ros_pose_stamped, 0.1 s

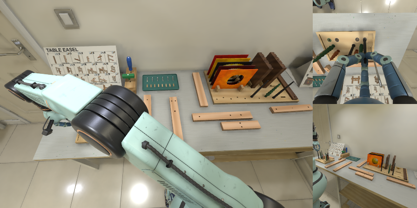R 284 609 184, 0 2 -100, 42 91 2, 1, tips 0 -8 146, 8 4 146, -8 4 146. Base. Camera 40 213 742, 54 3 -84, 5 -100 0
pose: {position: {x: 0.2838, y: 0.6085, z: 0.1842}, orientation: {x: -0.217, y: -0.976, z: -0.010, w: 0.002}}
gripper: {position: 0.0009}
thumb: {thumb_x: 0.0000, thumb_y: -0.0081, thumb_z: 0.1458}
index: {index_x: 0.0077, index_y: 0.0044, index_z: 0.1460}
middle: {middle_x: -0.0075, middle_y: 0.0037, middle_z: 0.1459}
base: {forward: 0.0000, left: 0.0000, turn_left: 0.000}

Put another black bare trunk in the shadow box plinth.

pose: {position: {x: 0.2832, y: 0.6078, z: 0.1805}, orientation: {x: -0.218, y: -0.976, z: -0.010, w: 0.002}}
gripper: {position: 0.0059}
thumb: {thumb_x: 0.0000, thumb_y: 0.0060, thumb_z: 0.1378}
index: {index_x: -0.0117, index_y: -0.0064, index_z: 0.1319}
middle: {middle_x: 0.0122, middle_y: -0.0072, middle_z: 0.1316}
base: {forward: 0.0000, left: -0.0002, turn_left: 0.000}
